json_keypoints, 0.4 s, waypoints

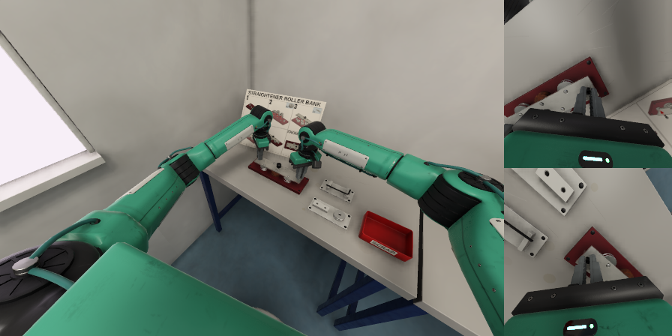R 680 27 60, 0 0 -100, -61 79 1, 8. L 740 233 61, 1 0 -100, 81 58 1, 8. Base. Camera 134 32 578, 68 27 -68, 37 -93 0
{"right": {"points": [680.7, 26.2, 179.9, 688.8, 15.4, 59.8, 671.6, 38.0, 60.0]}, "left": {"points": [738.9, 232.1, 180.7, 751.1, 240.8, 60.8, 728.0, 224.4, 60.7]}, "base": [0.0, 0.0, 0.000]}

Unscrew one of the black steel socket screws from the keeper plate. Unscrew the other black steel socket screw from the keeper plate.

{"right": {"points": [681.0, 26.4, 179.5, 687.5, 19.6, 59.5, 673.0, 33.8, 59.6]}, "left": {"points": [738.5, 231.6, 180.3, 746.9, 239.3, 60.4, 732.1, 225.3, 60.2]}, "base": [0.3, 0.0, 0.001]}
